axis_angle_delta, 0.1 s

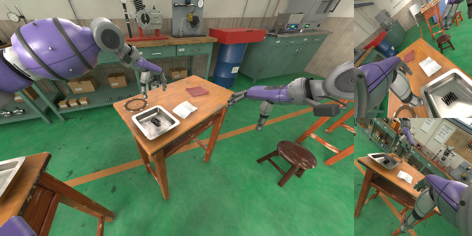R 590 -35 837, 8 19 -98, 41 89 20, 96, tips 15 -12 123, 21 106 124, 4 106 126, -13 106 122. L 566 299 860, 1 0 -100, -91 41 -1, 49, tips 15 -3 125, 15 -91 125, 6 -44 74, -10 -41 66. Head 25 42. Camera 219 36 1097, 67 32 -66, 43 -90 0

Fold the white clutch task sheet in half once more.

right position: 0.0 0.0 0.0; gripper: 9.6; thumb: 0.0 -0.1 0.0; index: 0.0 0.0 0.0; middle: 0.0 0.0 0.0; ring: 0.0 0.0 0.0
left position: -0.5 1.1 0.2; rotation: -0.07 0.46 -0.88 0.7; gripper: 4.9; thumb: 0.0 0.0 0.0; index: 0.1 0.1 0.0; middle: 0.0 0.0 0.0; ring: 0.0 0.0 0.0
head: 0.1 0.0
